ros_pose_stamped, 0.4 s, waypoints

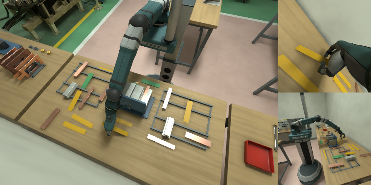R 82 758 54, 11 3 -99, -11 99 2, 10, tips 18 29 107, 18 64 108, 7 44 67. Base. Camera -152 897 842, 19 -46 -87, -93 -37 -1
pose: {position: {x: 0.0820, y: 0.7580, z: 0.0544}, orientation: {x: -0.055, y: 0.997, z: 0.011, w: 0.058}}
gripper: {position: 0.0104}
thumb: {thumb_x: 0.0180, thumb_y: 0.0286, thumb_z: 0.1066}
index: {index_x: 0.0181, index_y: 0.0641, index_z: 0.1077}
middle: {middle_x: 0.0066, middle_y: 0.0440, middle_z: 0.0674}
base: {forward: 0.0000, left: 0.0000, turn_left: 0.000}

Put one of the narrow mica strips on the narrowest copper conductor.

pose: {position: {x: 0.1313, y: 0.7485, z: 0.1185}, orientation: {x: 0.018, y: 0.999, z: 0.021, w: 0.031}}
gripper: {position: 0.0000}
thumb: {thumb_x: 0.0179, thumb_y: 0.0336, thumb_z: 0.1043}
index: {index_x: 0.0189, index_y: 0.0584, index_z: 0.1054}
middle: {middle_x: 0.0066, middle_y: 0.0440, middle_z: 0.0648}
base: {forward: 0.0002, left: 0.0000, turn_left: 0.000}
